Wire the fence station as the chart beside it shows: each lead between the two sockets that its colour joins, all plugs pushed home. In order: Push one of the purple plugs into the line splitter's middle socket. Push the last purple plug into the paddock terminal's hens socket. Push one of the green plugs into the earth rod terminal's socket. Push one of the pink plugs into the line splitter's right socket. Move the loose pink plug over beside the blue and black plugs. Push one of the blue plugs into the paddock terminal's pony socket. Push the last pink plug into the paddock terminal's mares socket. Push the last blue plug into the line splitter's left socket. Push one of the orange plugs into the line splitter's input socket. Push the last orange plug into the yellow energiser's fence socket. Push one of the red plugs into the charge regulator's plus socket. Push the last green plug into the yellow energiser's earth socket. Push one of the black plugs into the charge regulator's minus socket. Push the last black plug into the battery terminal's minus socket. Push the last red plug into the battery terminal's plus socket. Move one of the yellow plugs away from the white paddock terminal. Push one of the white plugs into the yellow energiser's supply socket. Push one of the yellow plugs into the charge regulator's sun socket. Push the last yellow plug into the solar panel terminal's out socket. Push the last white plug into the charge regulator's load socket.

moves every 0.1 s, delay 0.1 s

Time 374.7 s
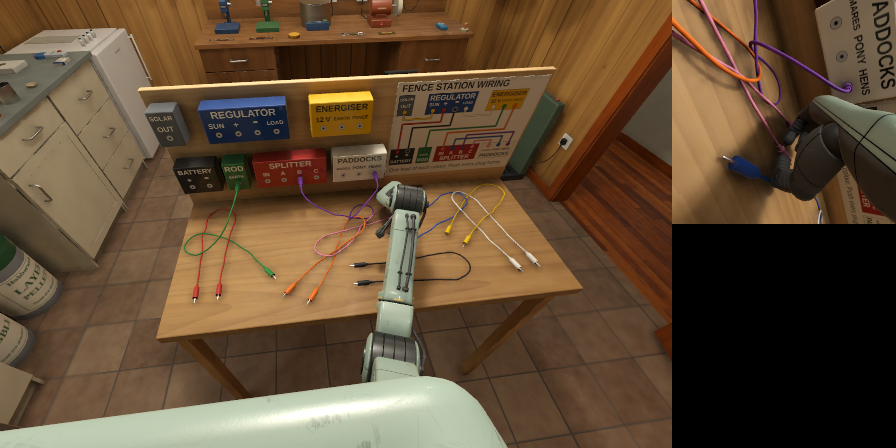C548 R551674414544587524458496591006t522538629i524576630m508552589r487548580e524646296 E583548

Ri500495500
Rt500501500i501495500
Rt500502500i501495500
Rt500503500i501495500
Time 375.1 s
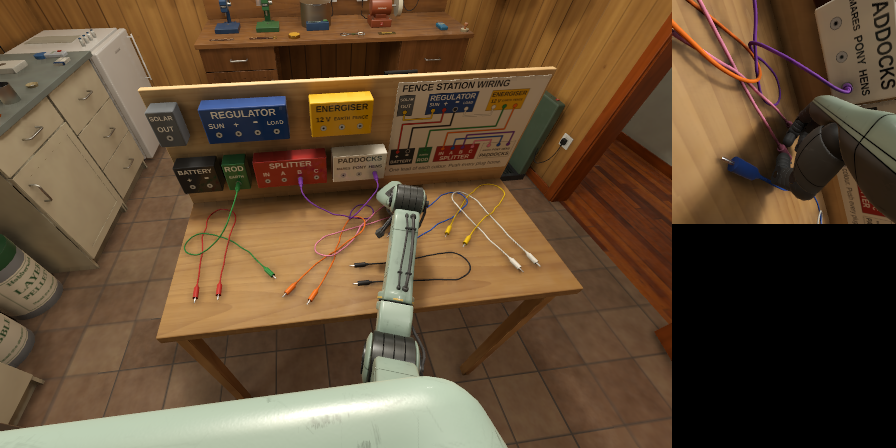C548 R551674414544587524458496591003t522540629i524572630m508552589r487548580e524646297 E583548

Rt500503500
Rt500499500i500499501
Rt500500499i500499500r500500499
R501505498t500503498i500497499m500500497r500500497
